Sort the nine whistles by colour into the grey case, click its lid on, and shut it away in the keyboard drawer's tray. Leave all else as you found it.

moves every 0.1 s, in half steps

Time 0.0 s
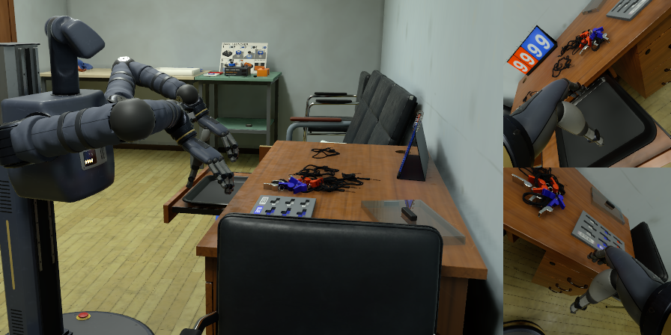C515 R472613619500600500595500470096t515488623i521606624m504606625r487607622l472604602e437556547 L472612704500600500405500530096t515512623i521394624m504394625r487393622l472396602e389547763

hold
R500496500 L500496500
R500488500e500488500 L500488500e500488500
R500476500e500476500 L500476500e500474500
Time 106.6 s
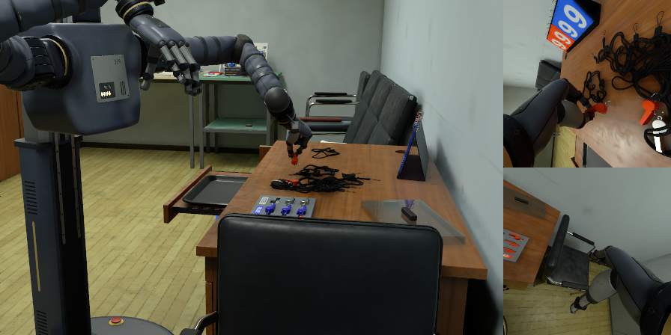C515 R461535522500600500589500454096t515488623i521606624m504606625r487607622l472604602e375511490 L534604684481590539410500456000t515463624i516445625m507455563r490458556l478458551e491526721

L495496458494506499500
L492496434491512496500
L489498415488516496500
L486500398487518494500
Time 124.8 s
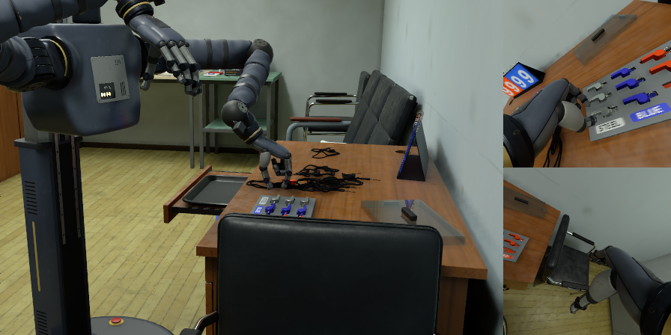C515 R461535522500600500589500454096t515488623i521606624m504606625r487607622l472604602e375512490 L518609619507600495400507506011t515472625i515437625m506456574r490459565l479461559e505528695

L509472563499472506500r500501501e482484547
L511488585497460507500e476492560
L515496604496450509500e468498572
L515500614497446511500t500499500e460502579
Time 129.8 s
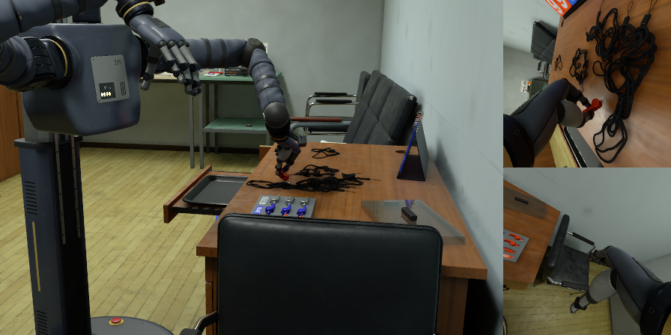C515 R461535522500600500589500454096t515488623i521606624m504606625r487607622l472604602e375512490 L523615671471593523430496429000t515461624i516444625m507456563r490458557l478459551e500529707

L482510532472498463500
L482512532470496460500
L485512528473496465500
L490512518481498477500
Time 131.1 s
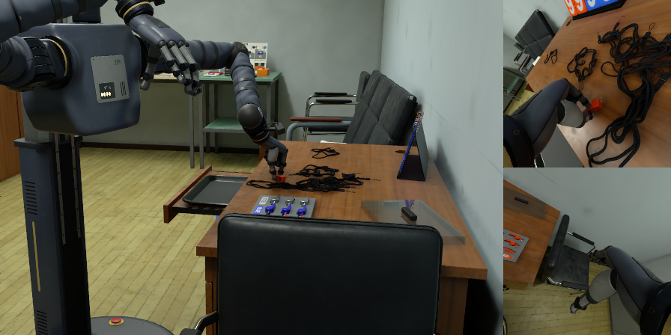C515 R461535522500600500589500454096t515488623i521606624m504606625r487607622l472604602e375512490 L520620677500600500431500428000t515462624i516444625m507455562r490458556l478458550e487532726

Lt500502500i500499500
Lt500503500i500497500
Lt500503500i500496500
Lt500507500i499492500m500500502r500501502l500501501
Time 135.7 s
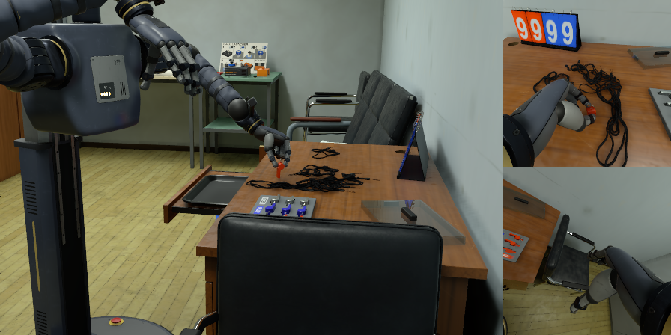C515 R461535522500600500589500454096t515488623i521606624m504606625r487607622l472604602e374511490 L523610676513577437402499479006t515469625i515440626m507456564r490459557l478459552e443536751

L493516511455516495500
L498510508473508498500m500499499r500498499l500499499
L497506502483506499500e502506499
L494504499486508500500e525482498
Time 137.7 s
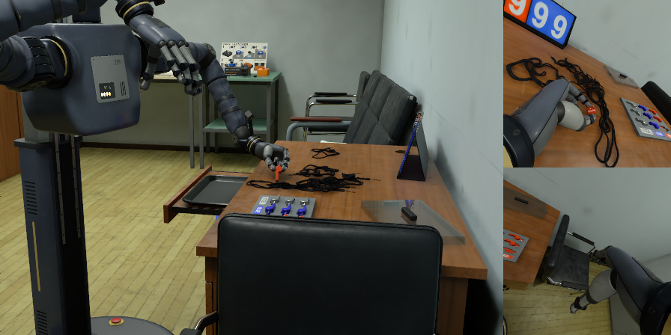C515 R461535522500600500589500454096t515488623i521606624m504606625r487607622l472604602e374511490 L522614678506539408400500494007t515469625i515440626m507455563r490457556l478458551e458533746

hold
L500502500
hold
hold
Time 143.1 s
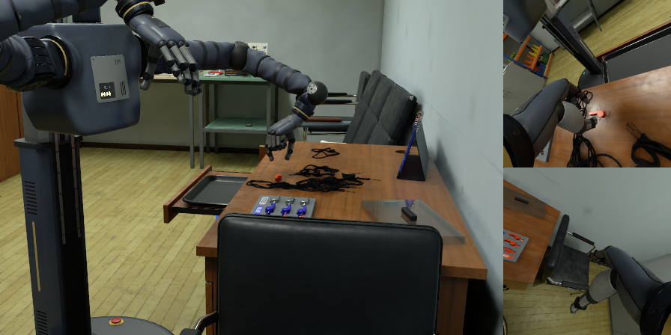C515 R461535522500600500589500454096t515488623i521606624m504606625r487607622l472604602e374511490 L522605678500600500598500520019t515477624i515429626m506457574r490460566l479461560e490532723

L498508501500528500500
L498514501500542500500
L498520501499548498500e514498482
L498528501500540500500
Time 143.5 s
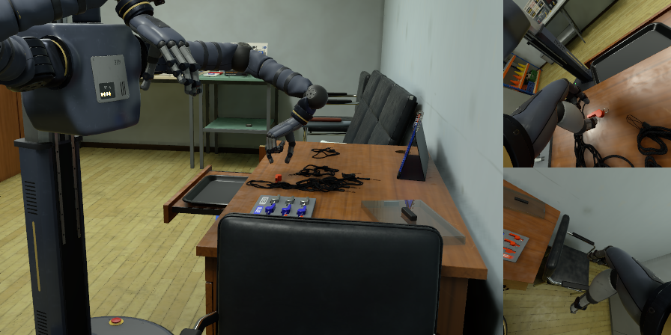C515 R461535522500600500589500454096t515488623i521606624m504606625r487607622l472604602e374511490 L522607678500600500600500497019t515477624i515429626m506457574r490460566l479461560e492532720

L500534500500526500500
L500542500500512500500
L501544502
L499534503
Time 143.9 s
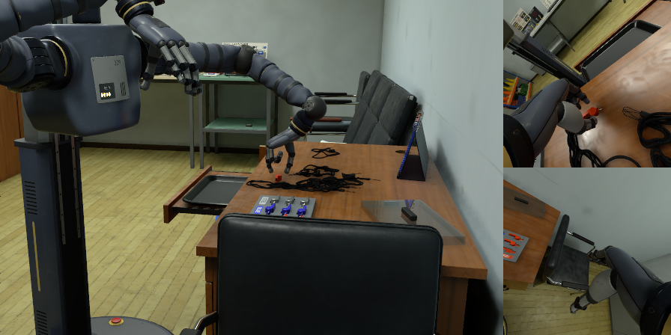C515 R461535522500600500589500454096t515488623i521606624m504606625r487607622l472604602e374511490 L522616678500600500598500481019t515477624i515429626m506457574r490460566l479461560e494535716

L498520501
L500508500
hold
L500500500
hold
Lt500495500i500506500
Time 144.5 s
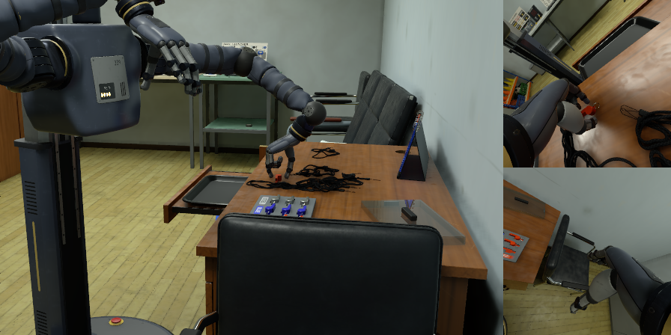C515 R461535522500600500589500454096t515488623i521606624m504606625r487607622l472604602e374511490 L522619678500600500598500481019t515477624i515429626m506457574r490460566l479461560e495536716

Li500507500
Lt500495500i500508499
Lt500495500i501508499
Lt500496500i501507500
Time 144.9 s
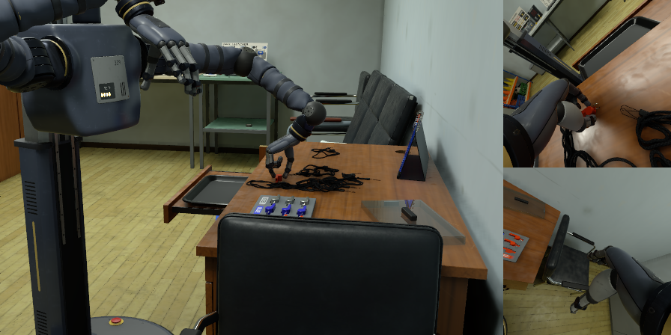C515 R461535522500600500589500454096t515488623i521606624m504606625r487607622l472604602e374511490 L522619678500600500598500481009t515471625i516438625m506457574r490460566l479461560e495536716

Lt500498500i500503500
Lt500496499i500503499m500500499r500500499
Lt501492497i501506497m500500497r500500497l500500498
L500498500l501500497
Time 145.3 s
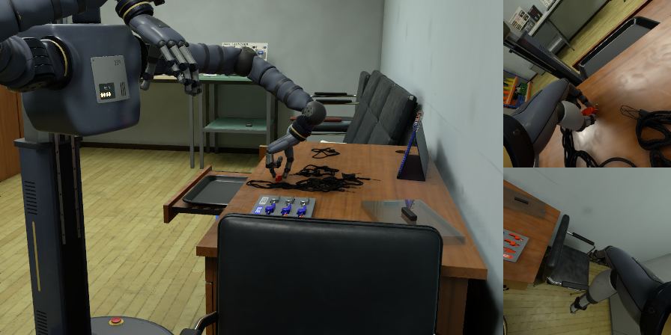C515 R461535522500600500589500454096t515488623i521606624m504606625r487607622l472604602e374511490 L522619678500600500598500481007t515470624i516440625m506457573r490460565l479461559e495536716

L500488500t500491498i501508498m500500497r500500497
L499476498500496500500m500500497r500500497l501499497
L499464494500488500500m500500497r500500497
L501458490500480500500t501492498m500500497r500500497l500500498
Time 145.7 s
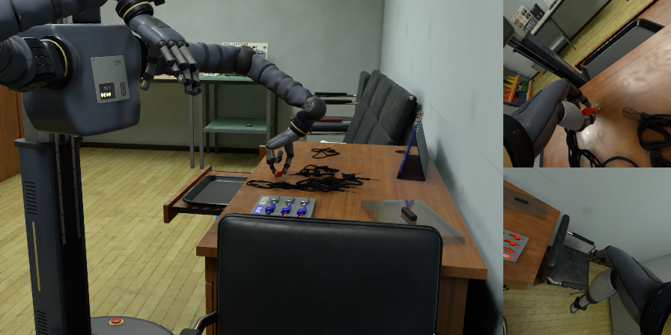C515 R461535522500600500589500454096t515488623i521606624m504606625r487607622l472604602e374511490 L522614678500600500599500485006t515469624i516440626m506456569r490460561l479461555e494534717

L503460489500478500500m500500497r500499498l500500498
L502468492498480501500
L501482494m500500497r500499498l500499499
hold
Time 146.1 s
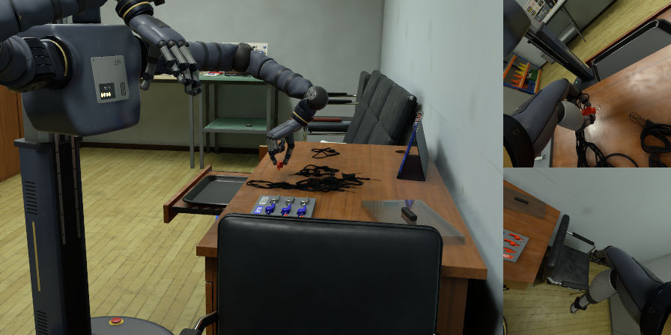C515 R461535522500600500589500454096t515488623i521606624m504606625r487607622l472604602e374511490 L522608676500600499600500498006t515469624i516440626m506456566r490459559l479460553e493533719

hold
Lm500499499r499499499l500499499
hold
hold
L497500488502488499500e500492500
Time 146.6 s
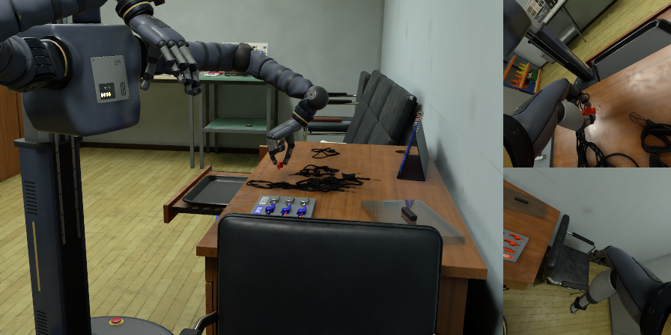C515 R461535522500600500589500454096t515488623i521606624m504606625r487607622l472604602e374511490 L522608676500600499600500498007t515469624i516440626m506455564r490458557l478459552e493533719

L493500474502476499500
L491498456501464497500
L492498442501452497500
L490500428500438496500
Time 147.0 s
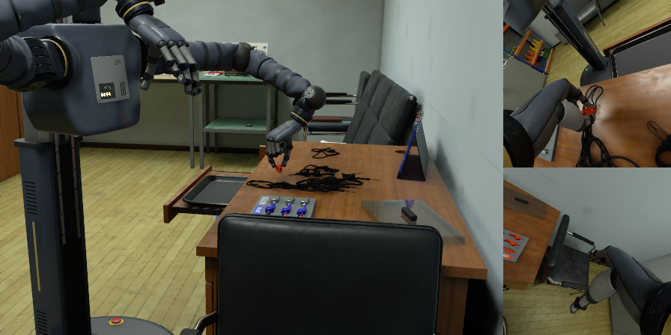C515 R461535522500600500589500454096t515488623i521606624m504606625r487607622l472604602e374511490 L521608665502600501596498529007t515469624i516440626m506455564r490458557l478459552e493532719

L487500419499428494500
L486500414499424494500e491494513
L487500411497422492500
L488500409496422493500t502492498r500499500
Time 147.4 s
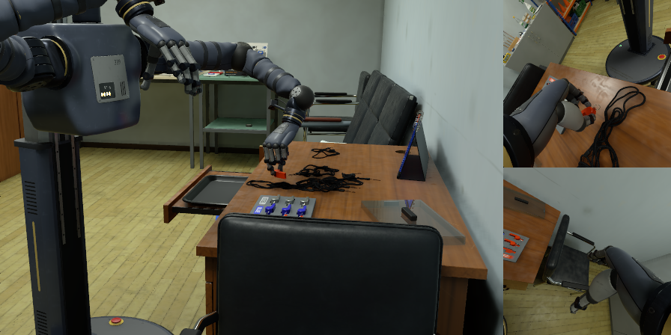C515 R461535522500600500589500454096t515488623i521606624m504606625r487607622l472604602e374511490 L518608647506600503566494575007t515469624i516440626m506455564r490458557l478459552e491532721

L489498410495424492500
L491498418495428492500
L491498425495434492500
L490498431495440492500e514484484
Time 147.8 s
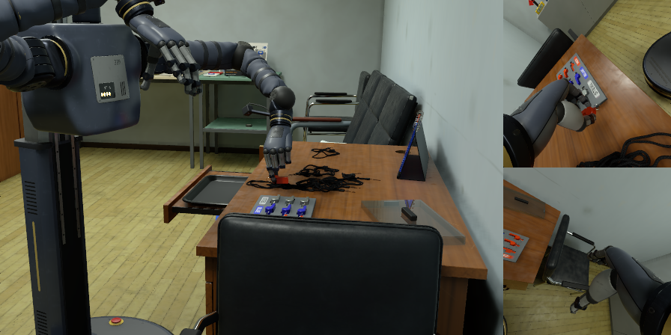C515 R461535522500600500589500454096t515488623i521606624m504606625r487607622l472604602e374511490 L516608630509599505520494598007t516469624i516440626m506455564r490458557l478459552e492532720

Re500500500 L490496435493446493500e517488478
Re500500500 L491496440494450494500e516508476
L489498441494450494500e515536474
L489500438495446492500e518552465
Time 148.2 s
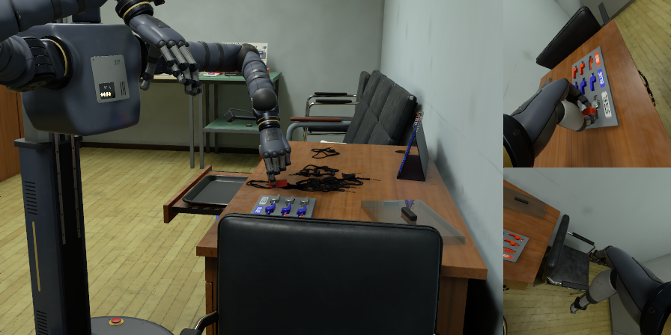C515 R461535522500600500589500454096t515488623i521606624m504606625r487607622l472604602e374511490 L514607617512599505482497598007t516469624i516440626m506455564r490458557l478459552e496533715

L492502434495442492500e521564451
L490502424492436491500e527568426
L486502414491428489500e532566397
L485500408490424488500e531564369
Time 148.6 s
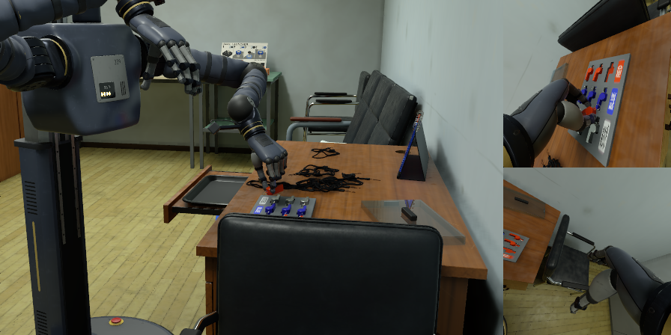C515 R461535522500600500589500454096t515488623i521606624m504606625r487607622l472604602e374511490 L512608600515599506438505579007t516469624i516440626m506455564r490458557l478459552e501547699

L485498408488422489500e521562352
L486502410488426489500e505560346
L488506413491430489500e490552345
L487516423495446492500e480542366
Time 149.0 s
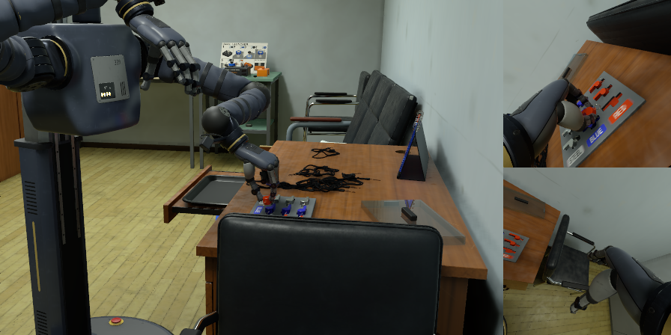C515 R461535522500600500589500454096t515488623i521606624m504606625r487607622l472604602e375511490 L510608584518598506410514541007t516469624i516440626m506455564r490458557l478459552e503559668

L489528434496464493500e473534397
L493532448497480495500e475524431
L495530463
L497520481
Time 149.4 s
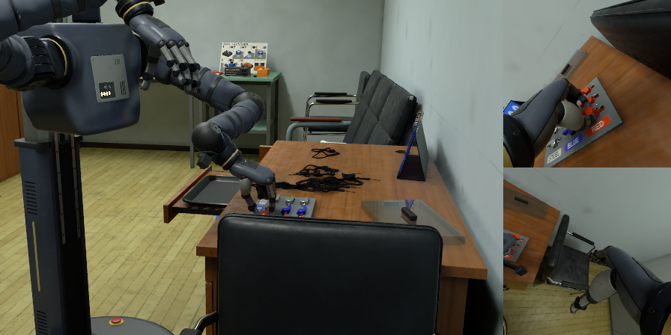C515 R461535522500600500589500454096t515488623i521606624m504606625r487607622l472604602e374511490 L508615571520598507405518525007t516469624i516440626m506455564r490458557l478459552e498565652

hold
L500502500500500500500
hold
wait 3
L498498501502500499500
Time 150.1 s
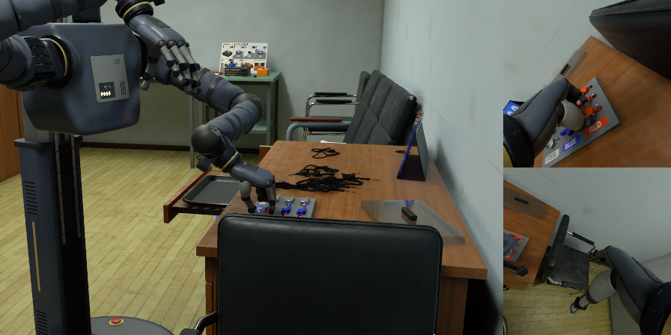C515 R461535522500600500589500454096t515488623i521606624m504606625r487607622l472604602e374511490 L508615571520598508405518525007t516469624i516440626m506455564r490458557l478459552e497565651

L498498501503500498500
L498500501503500498500
L501504502
L498504501t500493498i501509497
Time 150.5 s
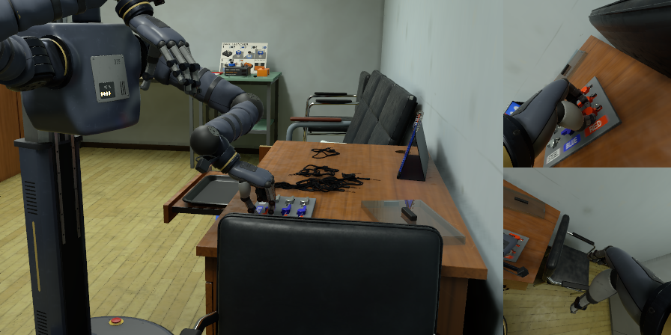C515 R461535522500600500589500454096t515488623i521606624m504606625r487607622l472604602e374511490 L508616571521597509405519525007t516469624i516440626m506455564r490458557l478459552e497565650

hold
L498500501498500504500
L501500502496498509500
L507502503493498516500
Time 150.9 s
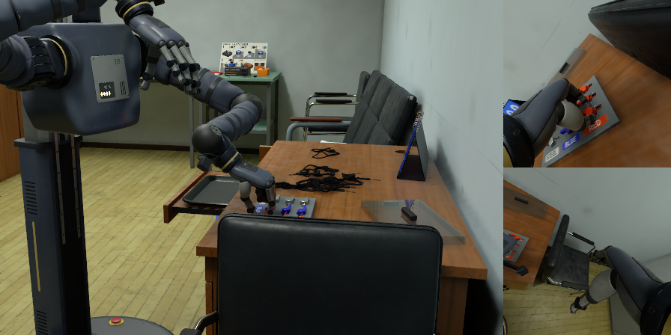C515 R461535522500600500589500454096t515488623i521606624m504606625r487607622l472604602e374511490 L508616571517598508404515524007t515470624i516441625m506455564r490458557l478459552e497566651

L508506502491500520500
L507506503492500517500
L505504504492500514500
L501502502496500509500
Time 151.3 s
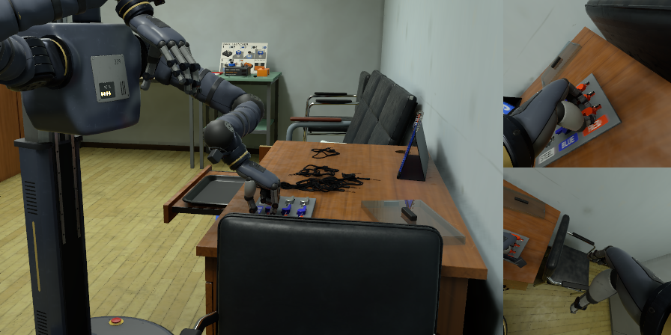C515 R461535522500600500589500454096t515488623i521606624m504606625r487607622l472604602e374511490 L509617572505600502403504523007t515470624i516441625m506455564r490458557l478459552e498566656

hold
hold
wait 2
Lt501496499i501504499
Lt500501500i500501500
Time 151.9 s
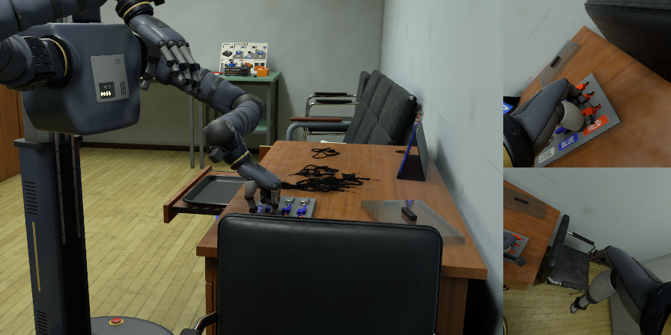C515 R461535522500600500589500454096t515488623i521606624m504606625r487607622l472604602e374511490 L508617572504600502403504523007t515470624i516441625m506455564r490458557l478459552e498566656

Lt500502500i500498500
Lt500503500i499497500
Lt500504500i499496500
Lt500505500i499493500m500500502r500500502l500500502
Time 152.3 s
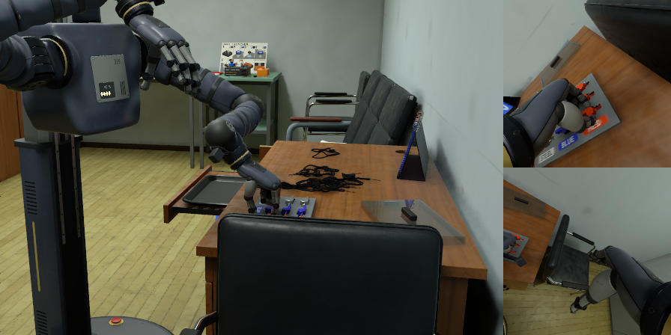C515 R461535522500600500589500454096t515488623i521606624m504606625r487607622l472604602e374511490 L508617572504600502403504523012t515473624i515437626m506455564r490458557l478459552e498566656

Lt500505500m500501505r500500503
Lt500504500m500500504r500502506l501503503
Li500499500m500501506l501502503
Lm500500505r500500502l501501503
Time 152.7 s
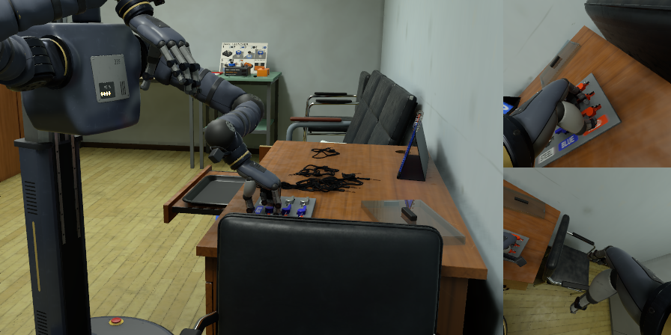C515 R461535522500600500589500454096t515488623i521606624m504606625r487607622l472604602e374511490 L508617572504600502403504523019t515477624i515431626m506456569r490459563l479461556e498566656

L500490500m500501504r500500502l500500502
L500472500m500500502r500500502l500500502
L503452505t500498500l500500502
L506436513t500497500m500500501r500501501e518468510
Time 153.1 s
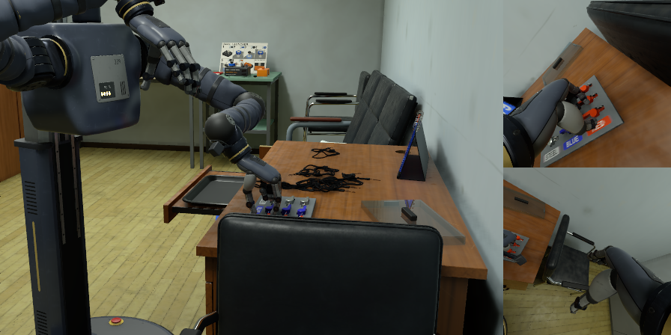C515 R461535522500600500589500454096t515488623i521606624m504606625r487607622l472604602e374511490 L508612572504600502403504523019t515478624i515431626m507457573r490459565l479461558e499565656

L510436531e521466529
L517448558498500501500r500500501e519472557
L525462577499500503500t500499500
L531470587499500503500
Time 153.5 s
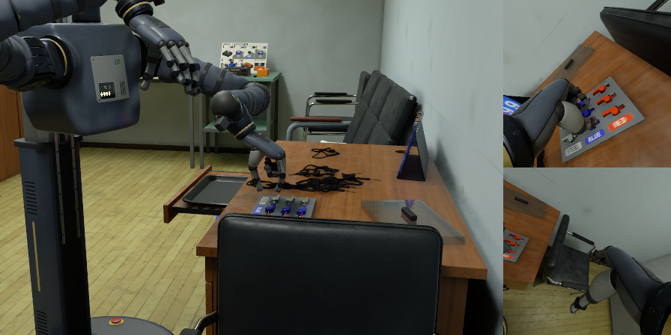C515 R461535522500600500589500454096t515488623i521606624m504606625r487607622l472604602e374511490 L512601583504600502403503523016t515475624i515431626m507457574r490460566l479461559e503558667

L535476589499500503500
L535480589499500503500
L536480591e492474597
L537480590499500503500e488468597
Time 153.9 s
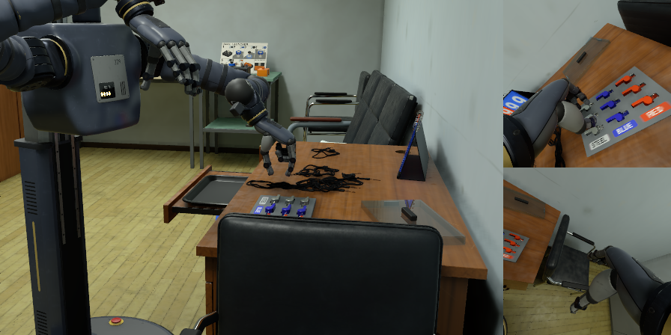C515 R461535522500600500589500454096t515488623i521606624m504606625r487607622l472604602e374511490 L519596602502600501403502523016t515475624i515431626m507457574r490460566l479461559e503554688

L535480586e482468592
L532480584499500503500e476468586
L526482576
L521486560
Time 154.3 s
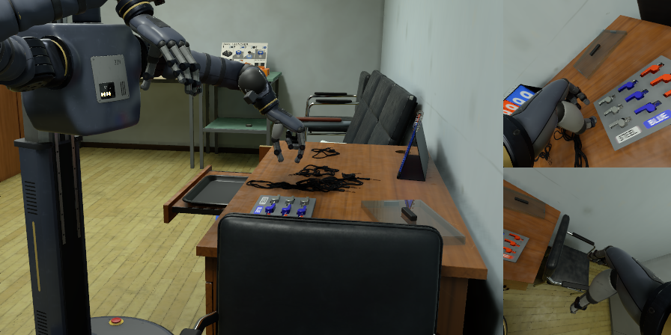C515 R461535522500600500589500454096t515488623i521606624m504606625r487607622l472604602e374511490 L526592618501600500403501523016t515475624i515431626m507457574r490460566l479461559e498548707

L512490537
L505496516
hold
hold
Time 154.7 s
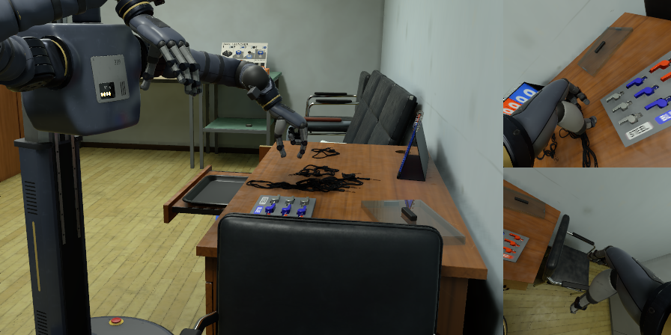C515 R461535522500600500589500454096t515488623i521606624m504606625r487607622l472604602e374511490 L528590625501600500403501523016t515475624i515431626m507457574r490460566l479461559e496546712

hold
hold
L500498500 B504500498
B517500491
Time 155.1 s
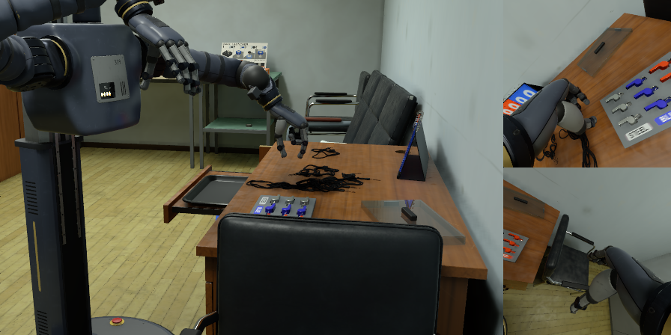C515 R460535521500600500588500453096t515488623i521606624m504606625r487607622l472604602e374511490 L528590623501600500403501524016t515475624i515431626m507457574r490460566l479461559e497546711

B532500483
B543500483
B544500484
B537500485
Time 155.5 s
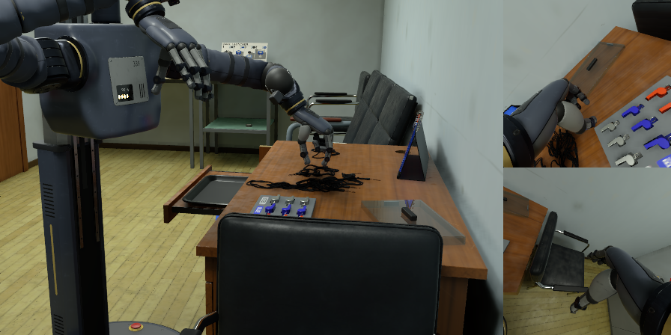C515 R469536506499600501585501447096t515488623i521606624m504606625r487607622l472604602e379511483 L544591603500600501405500531016t515475624i515431626m507457574r490460566l479461559e516546695

B522501492
hold
hold
hold
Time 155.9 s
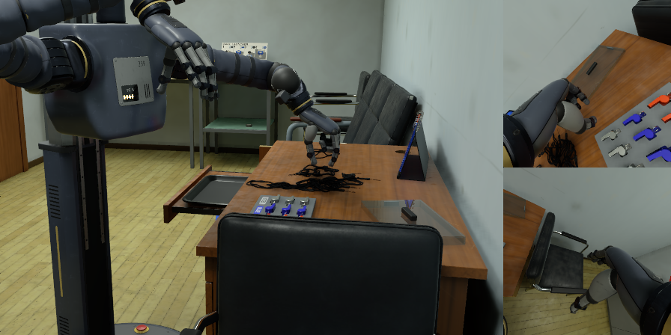C515 R470535505500600500585500447096t515488623i521606624m504606625r487607622l472604602e382511480 L546590602501600500405501531016t515475624i515431626m507457574r490460566l479461559e521546690

hold
hold
hold
hold
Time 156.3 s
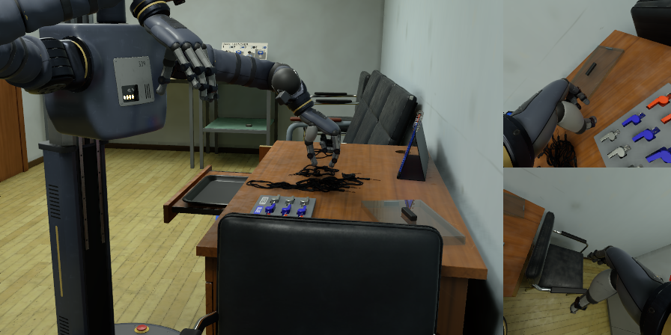C515 R470536504500600500584500446096t515488623i521606624m504606625r487607622l472604602e381511480 L546590601501600500405500532016t515475624i515431626m507457574r490460566l479461559e521546690

hold
hold
hold
Lt500501500i500498500m500499501 B500500500
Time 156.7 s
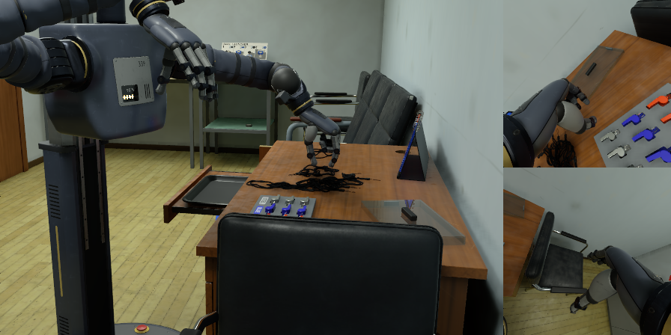C515 R470535504500600500584500446096t515488623i521606624m504606625r487607622l472604602e381511480 L546590601501600500405500532016t515475624i515431626m507457574r490460566l479461559e521546690

Lt500509502i501489502m499501510r500501505l501500501
Lt500522502i500477501m498488533r500501523l501502514
Lt500531500i502471499m496458547r497478548l499490538
Lt500528497i503476497m498445538r497445549l494458546
